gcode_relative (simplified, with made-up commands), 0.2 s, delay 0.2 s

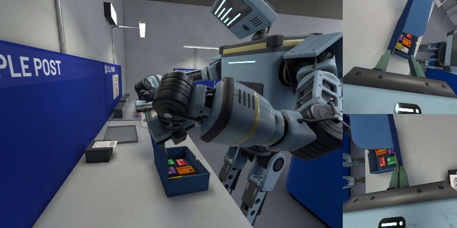R 487 -139 204, -6 58 -82, 100 -3 -9, 2. L 498 215 261, -21 -64 -74, -94 -9 34, 50. Base. Camera 650 646 460, -32 -91 -25, -95 32 3

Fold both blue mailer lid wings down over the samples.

T1 G91 G1 X0.0 Y0.0 Z0.0 A0.0 B0.0 C0.0 S0.4
T2 G91 G1 X-0.1 Y-0.2 Z-0.3 A0.1 B-0.8 C-0.5 S49.8
